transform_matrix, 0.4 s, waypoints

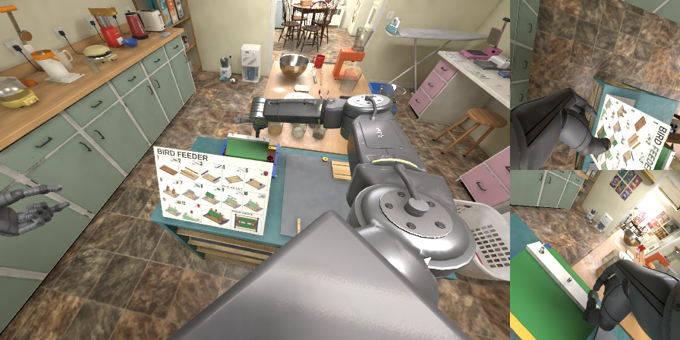R 592 -392 186, -1 0 -100, 79 -62 -1, 7, tips 14 25 91, 15 51 92, 5 38 54, -8 35 48, -18 35 44. L 505 202 355, 22 -89 -40, 2 -41 91, 25, tips 13 -13 105, 13 -66 106, 6 -37 62, -8 -34 56, -18 -33 50. Base. Head -35 52. Camera 116 -43 682, 50 -35 -79, -57 -82 0
right matrix: 0.618 0.786 -0.010 0.592 0.786 -0.618 0.000 -0.392 -0.006 -0.007 -1.000 0.186; gripper: 0.007; thumb: 0.014 0.025 0.091; index: 0.015 0.051 0.092; middle: 0.005 0.038 0.054; ring: -0.008 0.035 0.048; little: -0.018 0.035 0.044
left matrix: 0.975 0.017 0.221 0.505 0.209 -0.407 -0.889 0.202 0.075 0.913 -0.400 0.355; gripper: 0.025; thumb: 0.013 -0.013 0.105; index: 0.013 -0.066 0.106; middle: 0.006 -0.037 0.062; ring: -0.008 -0.034 0.056; little: -0.018 -0.033 0.050
base: 0.000 0.000 0.000
head: -0.611 0.906

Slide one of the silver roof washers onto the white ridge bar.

right matrix: 0.520 0.854 -0.001 0.654 0.854 -0.520 0.001 -0.340 0.000 -0.002 -1.000 0.185; gripper: 0.000; thumb: 0.014 0.029 0.089; index: 0.016 0.046 0.090; middle: 0.005 0.037 0.054
left matrix: 0.975 0.016 0.221 0.505 0.208 -0.407 -0.890 0.202 0.075 0.913 -0.400 0.355; middle: 0.005 -0.037 0.062; ring: -0.008 -0.034 0.055
base: 0.000 0.000 0.001
head: -0.608 0.907
